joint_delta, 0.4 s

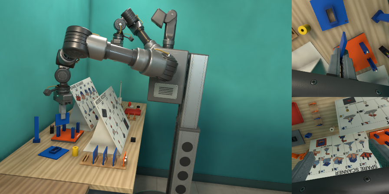R joints 136 27 -88 128 -81 46 -164, 353 -157 443, 0 0 -100, 0 100 0, 110. L joints 105 26 -118 98 -67 10 27, 543 224 162, 0 0 -100, 73 -68 0, 4. Torso joints 751. Base. Camera 120 1257 546, 2 -97 -23, -99 -4 10

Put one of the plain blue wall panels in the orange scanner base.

R499500500501501499502500 L501423488460527520369496 T501 B500500500
